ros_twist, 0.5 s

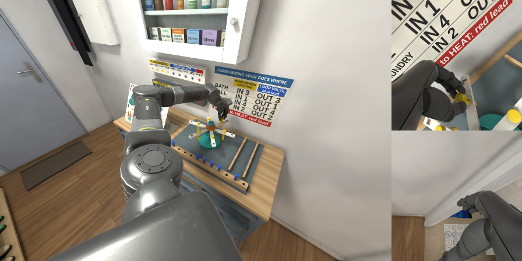R 541 -176 609, -1 0 -100, 100 0 -1, 96, tips 15 -12 123, 21 106 124, 4 106 125, -13 107 122, -28 104 102. L 458 611 171, 2 -4 -100, -94 -33 0, 10, tips 14 -32 125, 24 -57 126, 6 -58 125, -10 -43 56, -22 -42 51. Base. Head 65 40. Camera 28 79 638, 32 69 -65, 90 -43 0

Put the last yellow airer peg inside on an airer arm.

right_twist: {linear: {x: 0.000, y: 0.000, z: 0.000}, angular: {x: 0.00, y: 0.00, z: 0.00}}
right_gripper: {position: 0.096}
right_thumb: {thumb_x: 0.000, thumb_y: 0.000, thumb_z: 0.000}
right_index: {index_x: 0.000, index_y: 0.000, index_z: 0.000}
right_middle: {middle_x: 0.000, middle_y: 0.000, middle_z: 0.000}
right_ring: {ring_x: 0.000, ring_y: 0.000, ring_z: 0.000}
right_little: {little_x: 0.000, little_y: 0.000, little_z: 0.000}
left_twist: {linear: {x: 0.001, y: 0.000, z: -0.041}, angular: {x: 0.00, y: 0.00, z: 0.00}}
left_gripper: {position: 0.014}
left_thumb: {thumb_x: -0.005, thumb_y: 0.030, thumb_z: 0.006}
left_index: {index_x: 0.004, index_y: -0.019, index_z: 0.006}
left_middle: {middle_x: 0.000, middle_y: -0.010, middle_z: 0.004}
left_ring: {ring_x: 0.000, ring_y: 0.000, ring_z: 0.000}
left_little: {little_x: 0.000, little_y: 0.000, little_z: 0.000}
cmd_vel: {linear: {x: 0.000, y: 0.000}, angular: {z: 0.000}}
head: {pan: 0.00, tilt: 0.00}
